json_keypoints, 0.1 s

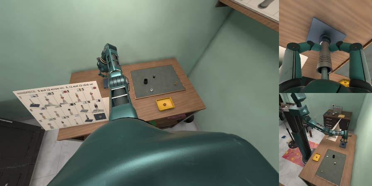R 670 23 900, 0 0 -100, -17 -99 0, 23, tips 0 -21 136, 16 9 136, -17 10 136. Base. Camera 98 -24 1493, 48 -19 -86, -36 -93 0
{"arm": {"points": [670.3, 23.6, 1020.2, 673.7, 44.4, 900.1, 666.4, 2.5, 900.2], "thumb": [0.0, -20.8, 136.2], "index": [15.6, 9.0, 135.6], "middle": [-17.2, 9.9, 135.8]}, "base": [0.0, 0.0, 0.000]}

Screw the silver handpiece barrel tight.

{"arm": {"points": [669.6, 23.2, 1019.8, 676.7, 34.8, 899.8, 661.6, 11.7, 899.9], "thumb": [0.0, -10.8, 130.2], "index": [4.6, 2.0, 127.6], "middle": [-5.2, 2.9, 127.8]}, "base": [0.0, 0.2, 0.000]}
